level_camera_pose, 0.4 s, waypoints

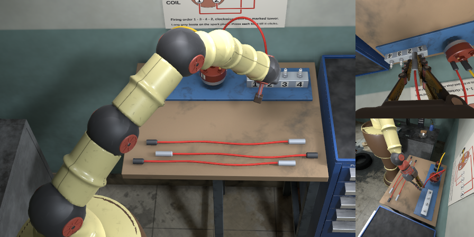R 188 1384 1219, 9 80 60, -97 -8 25, 16. Camera 2455, -6 79 61, 100 7 0
R547846555509580560403492525016

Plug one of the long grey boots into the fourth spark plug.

R577842568528564572407500536000
